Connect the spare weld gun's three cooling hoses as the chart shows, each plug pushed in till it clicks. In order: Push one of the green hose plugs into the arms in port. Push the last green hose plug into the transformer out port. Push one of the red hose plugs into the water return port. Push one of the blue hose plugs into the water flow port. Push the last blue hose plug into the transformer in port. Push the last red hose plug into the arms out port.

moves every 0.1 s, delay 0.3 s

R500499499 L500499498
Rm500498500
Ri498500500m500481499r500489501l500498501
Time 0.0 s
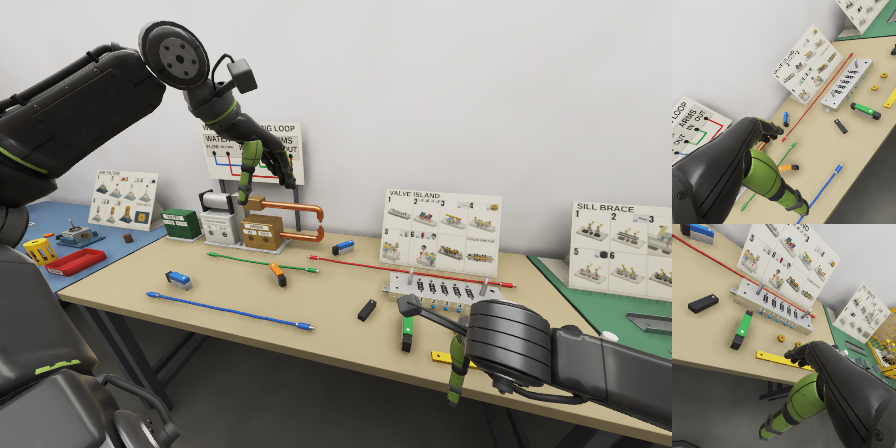C526 R555602314500600500555499583096t515488623i521606624m504606625r487607622l472604602e609557254 L470535355500600499444499417096t515512623i521394624m504394625r487393622l472396602e401526302 E534525

Ri496500500m500456485r500458494l502476507
Ri495500500m502445462r502437467l506446496
Rm502459456r503450448l507439468
Ri498500500m502483469r502477457l505462455
Rl501489465
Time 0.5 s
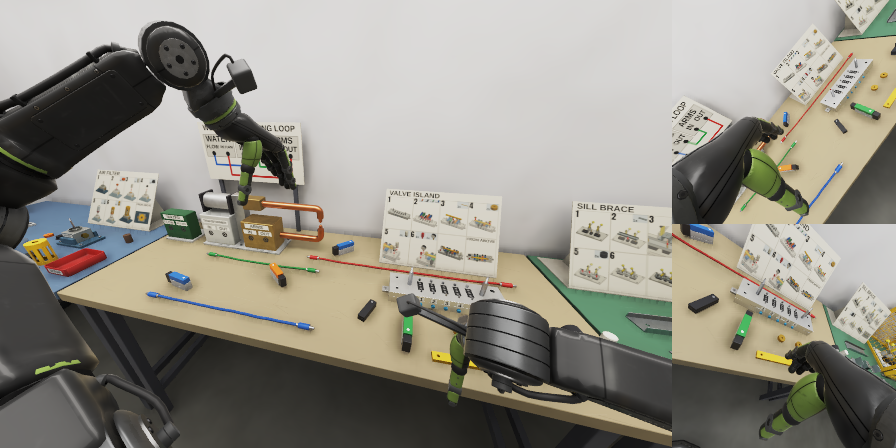C526 R555602314500600500555500583086t515488623i518605624m504572617r487577620l473589608e609557254 L470535355500600499444499417096t515512623i521394624m504394625r487393622l472396602e401526302 E534525

Rm500499494l500500486
Rm500500496r500500498l500502495
Rr500500498l500501497 Lm500502500
Rr500500498 Li498500500m500519499r500511501l500502501
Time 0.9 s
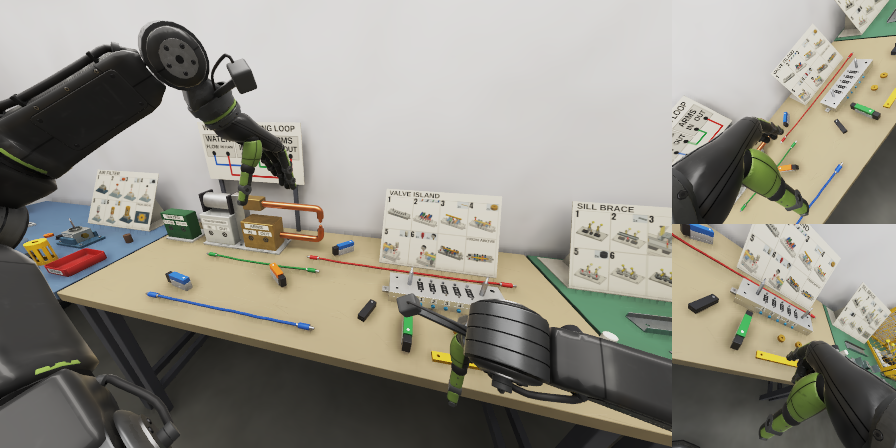C526 R555602314500600500555500583072t515488623i516605624m506544578r490539571l478538564e609557254 L470535355500600499444499417096t515512623i521394624m504394625r487393622l472396602e401526302 E534525

Rr500500498l501500499 Li496500500m500544485r500542494l502524507
Rl501500499 Li495500500m502555462r502563467l506554496
Lm502541456r503551448l507561468
Rr500501499 Li498500500m502517469r502523457l505538455
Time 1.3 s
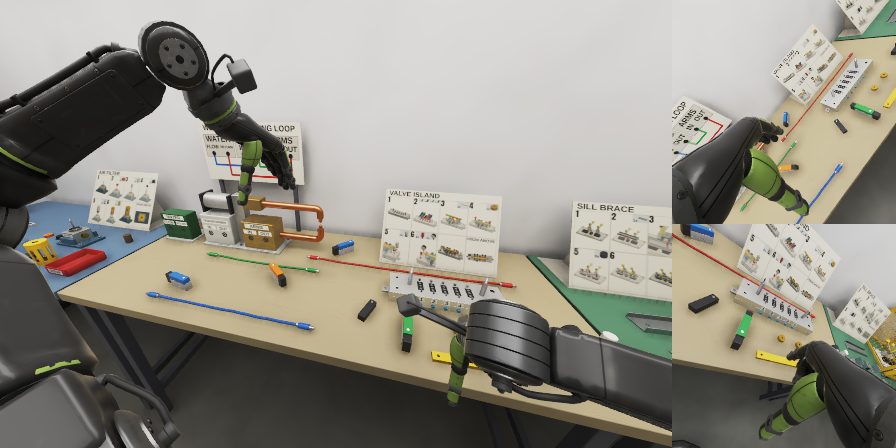C526 R555602314500600500555500583072t515488623i515605624m506544575r490539568l478539560e609557254 L470535355500600499444499417096t515512623i520394624m504406625r487401622l472398603e401526302 E534525

Ll501511465
Rr500501499 Lm500501494l500500486
Lm500500496r500500498l500498495
Lr500500498l500499497
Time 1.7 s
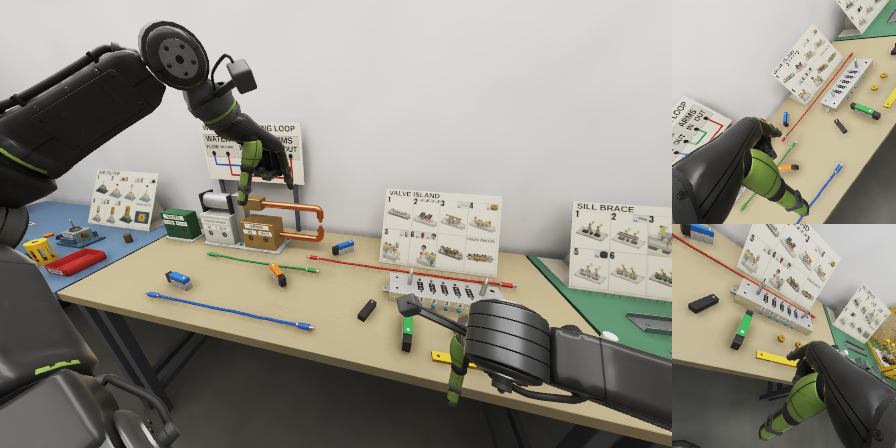C526 R555602314500600500555500583072t515488623i515605624m506544575r490540567l479539560e609557254 L470535355500600499444499417071t515512623i516395624m506456579r490461572l479462570e401526302 E534525

R500500497500501502500 Lr500500498
R498501496499502505500 Lr500500498l501500499
R496503495498502508500e504502496 Ll501500499
R495504494498503510500e506502494
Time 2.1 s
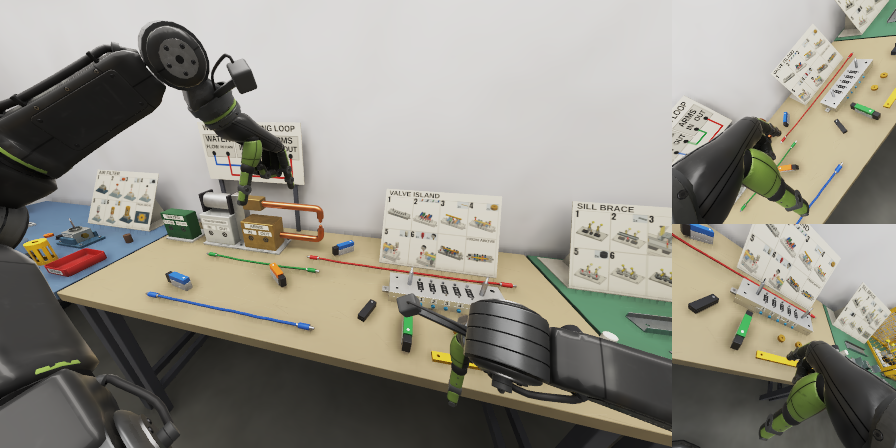C526 R555602314500600500555500583072t515488623i515605624m506544575r490540566l479539560e609557254 L470535355500600499444499417072t515512623i515395624m506456575r490461569l478461561e401526302 E534525

R494504492497505513500e505504494 Lr500499499
R491505491496507517500e507505492
R489504490495508520500e507507491 Lr500499499
R488502489494510523500e511508487
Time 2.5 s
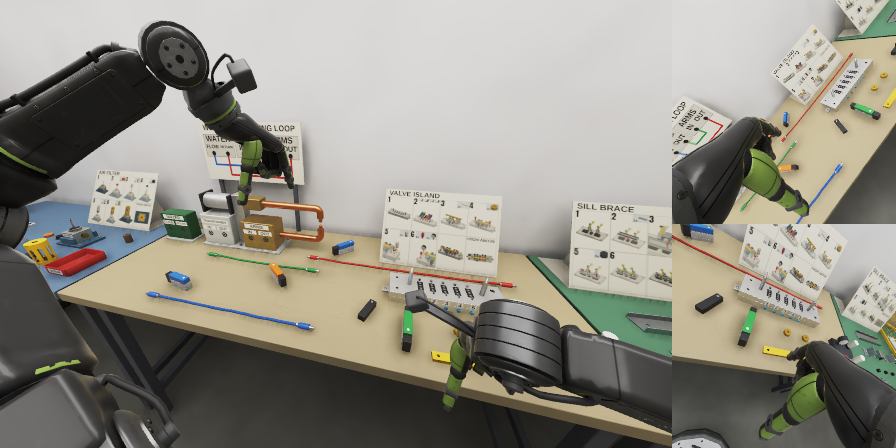C526 R553603312487599498558509581072t515488623i515606624m506544575r490540566l479539560e610558252 L470535355500600499444499417072t515512623i515395624m506456575r490461567l479461560e401526302 E534525

R487500488493512526500e511509486 Le499501501
R485495488492514528500e512509485
R485493487491516530500e512510482
R485486489490518533500e512510480
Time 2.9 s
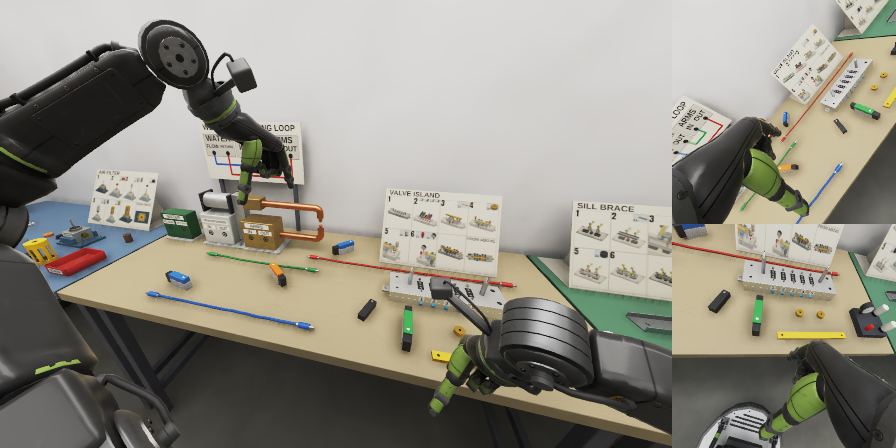C526 R547605308456590494561535571072t515488623i515606624m506544575r490540566l479539560e614561248 L470535355500600499444499417072t515512623i515395624m506456575r490460566l479461560e401527302 E534525

R486481490488521536500e512513477
R490475493486523538500e512511475
R495469496484524539500e512510473 L501498499
R500465499481526541500e510513474
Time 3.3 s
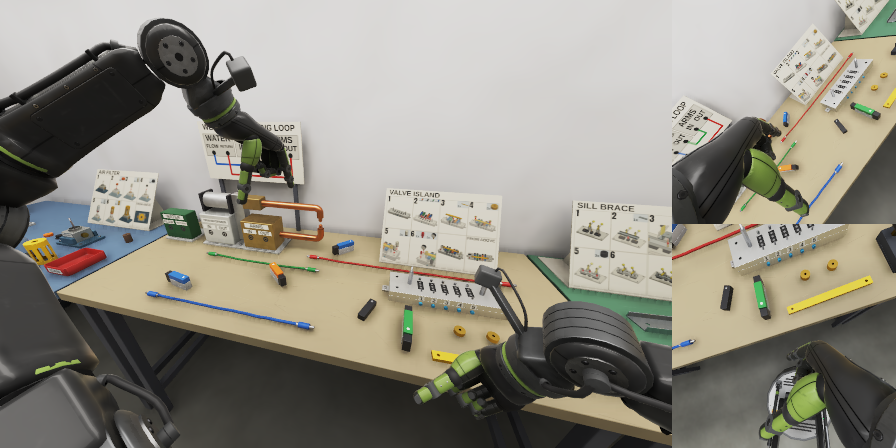C526 R538599304419559499551571548072t515488623i515606624m506544575r490540566l479539560e619564240 L470534355500600499444499417072t515512623i515394624m506456575r490460566l479461560e401526302 E534525

R507459502480527543500e510512470
R517457506479528544500e509511468
R528455509477528546500e508509466
R538457511475528548500e507508465
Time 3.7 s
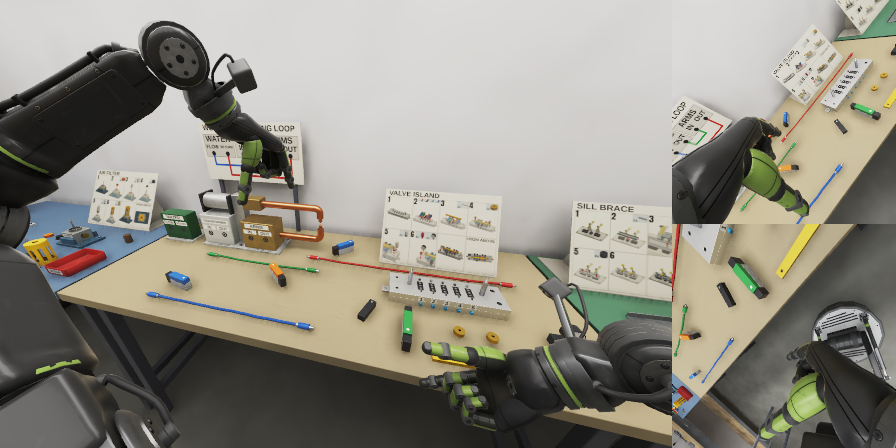C526 R536584304404507525511599513072t515488623i515606624m506544575r490540566l479539560e624570229 L470535355500600499444499417072t515512623i515394624m506456575r490460566l479461560e401526302 E534525

R548460512474529549500e505509464
R559465511474529551500e503507463
R568472508474528553500e502505460
R574480505475527553500e500504462
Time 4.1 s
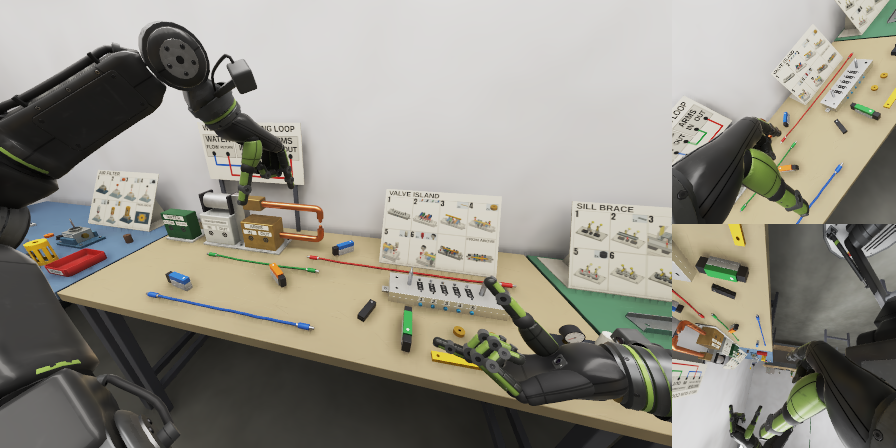C526 R550564310435466568444582488072t515488623i515606624m506544575r490540566l479539560e627573215 L470535355500600499444499417072t515512623i515394624m506456575r490460566l479461560e401526302 E534525

R578488500476526554500e498502463
R580496495478526555500e497498463
R579502490480527556500
R569505488484527551500
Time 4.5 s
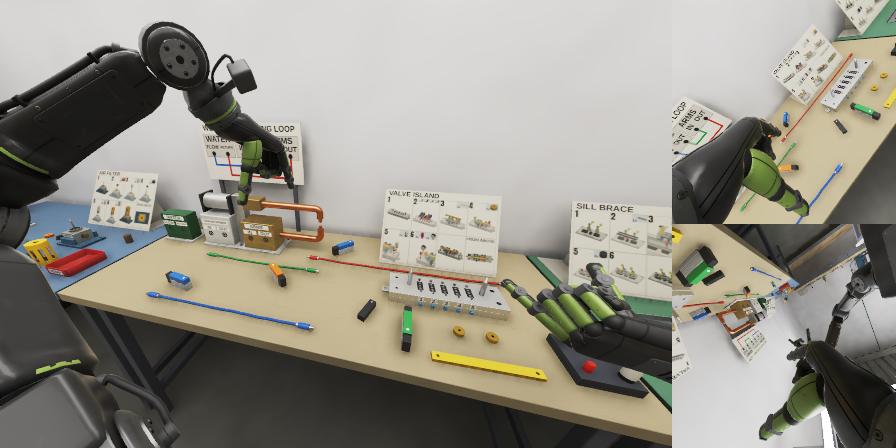C526 R583553315498472596401514501072t515488623i515606624m506544575r490540566l479539560e628575199 L470535355500600499444499417072t515512623i515394624m506456575r490460566l479461560e401527302 E534525

R555506489487526543500
R537505492490523532500
R523503495492520524500e500504505
R514504495493518519500e501506509
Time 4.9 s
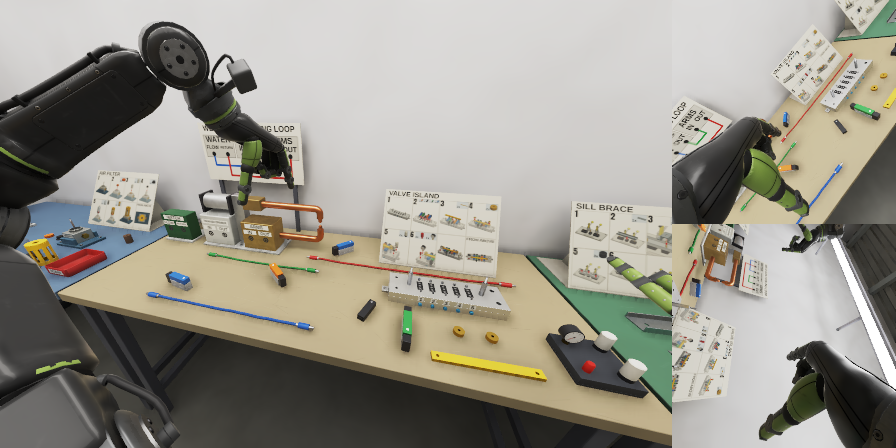C526 R616556311540517590427446542072t515488623i515606624m506544575r490540566l479539560e627574185 L470535355500600499444499417072t515512623i515394624m506456575r490460566l479461560e401527302 E534525

R511508492492517518500e501503509
R511512487491517521500e501501506
R513518479489518527500e500499501
R515524471489518534500e499497490
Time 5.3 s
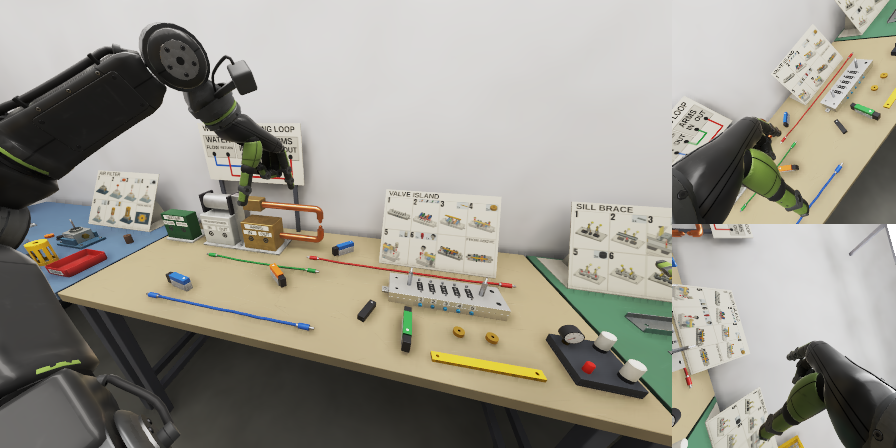C526 R627560308552545573466433566072t515488623i515606624m506544575r490540566l479539560e627574184 L470535355500600499444499417072t515512623i515394624m506456575r490460566l479461560e401527302 E534525

R514525467491517538500e497495484
R511522467494517537500
R508518469495516535500
R504515472495515532500
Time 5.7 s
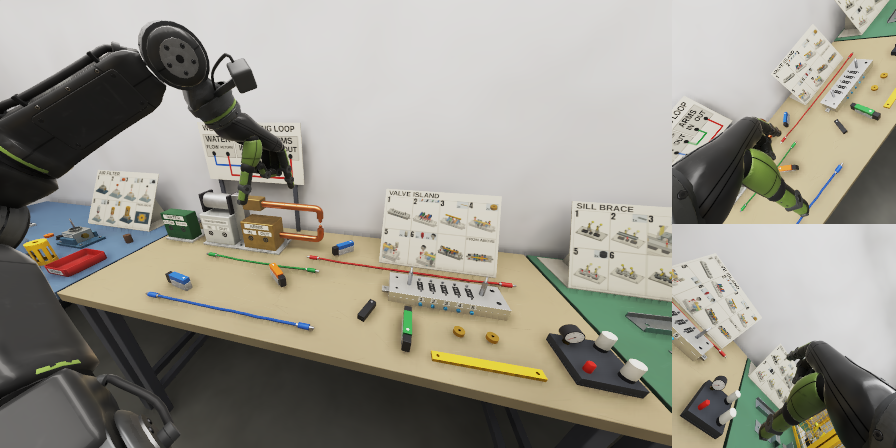C526 R632570297540576551514440579072t515488623i515606624m506544575r490540566l479539560e627573184 L470534355500600499444499417072t515512623i515394624m506456575r490460566l479461560e401526302 E534525

R501512473496514529500
R499509475496514527500
R497506477496513524500
R496503480497511521500
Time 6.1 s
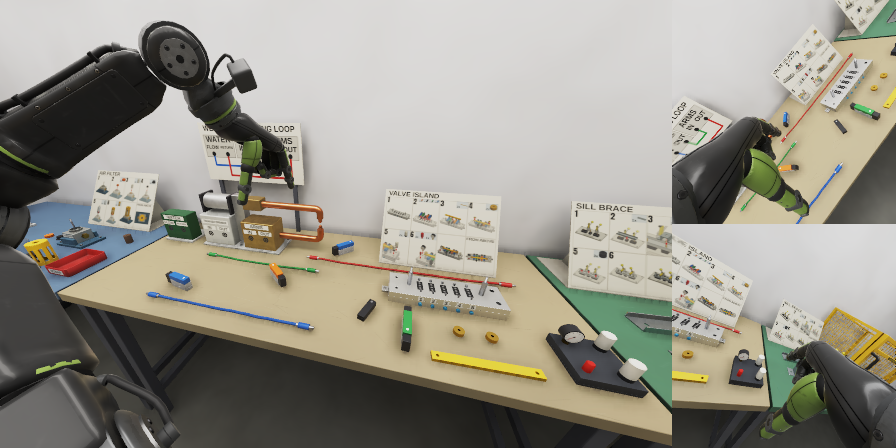C526 R633579284506592540557464574072t515488623i515606624m506544575r490540566l479539560e624570176 L470535355499600499444499417072t515512623i515394624m506456575r490460566l479461560e401527302 E534525

R495502482497510518500
R495501484497509516500
R495500487498507514500
R496499489498506511500
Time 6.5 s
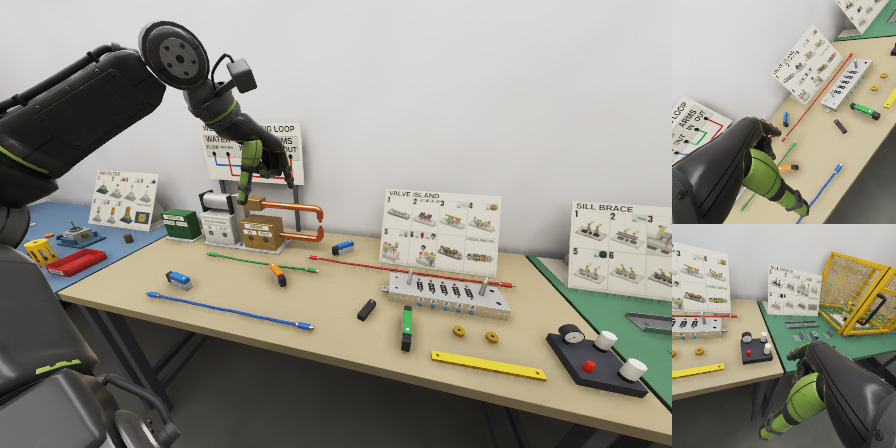C526 R631581275481591537578491562072t515488623i515606624m506544575r490540566l479539560e622567170 L470535355500600499444499417072t515512623i515394624m506456575r490460566l479461560e401527302 E534525

R497499491498505509500
R498499494499504506500
R499499497499502504500
R499499498
